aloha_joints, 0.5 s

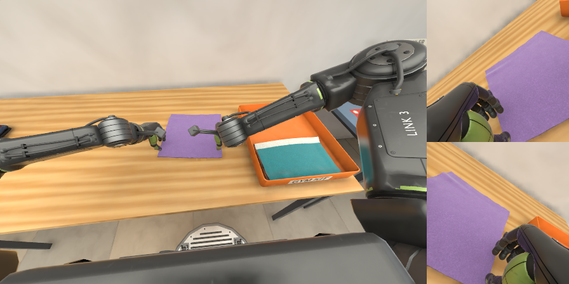R joints 106 24 -122 122 48 -70 119, 449 -58 64, 4 8 -100, 99 -11 3, 30, tips 15 24 125, 21 69 126, 4 70 125, -12 70 122, -28 72 109. L joints 87 57 -100 123 44 -61 75, 468 176 65, 3 -8 -100, -99 11 -4, 30, tips 15 -24 124, 21 -69 125, 4 -69 125, -13 -70 121, -28 -72 109. Torso joints 364. Base. Head -5 52. Camera 97 -6 525, 61 -6 -79, -9 -100 0
[1.513, 1.000, -1.747, 2.155, 0.775, -1.060, 1.308, 0.32, 0.015, -0.024, 0.124, 0.021, -0.069, 0.125, 0.004, -0.069, 0.125, -0.013, -0.070, 0.121, -0.028, -0.072, 0.109, 1.852, 0.427, -2.121, 2.121, 0.843, -1.228, 2.069, 0.32, 0.015, 0.024, 0.125, 0.021, 0.069, 0.126, 0.004, 0.070, 0.125, -0.012, 0.070, 0.122, -0.028, 0.072, 0.109, 0.364, 0.000, 0.000, 0.000, -0.089, 0.906]

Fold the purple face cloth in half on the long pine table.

[1.468, 0.997, -1.797, 2.132, 0.686, -1.008, 1.349, 0.30, 0.015, -0.025, 0.124, 0.021, -0.069, 0.125, 0.004, -0.069, 0.125, -0.013, -0.070, 0.121, -0.027, -0.071, 0.109, 1.780, 0.411, -2.148, 2.099, 0.758, -1.217, 2.092, 0.31, 0.015, 0.024, 0.125, 0.021, 0.069, 0.126, 0.004, 0.069, 0.125, -0.012, 0.070, 0.122, -0.028, 0.071, 0.109, 0.364, 0.000, 0.000, 0.000, -0.089, 0.906]
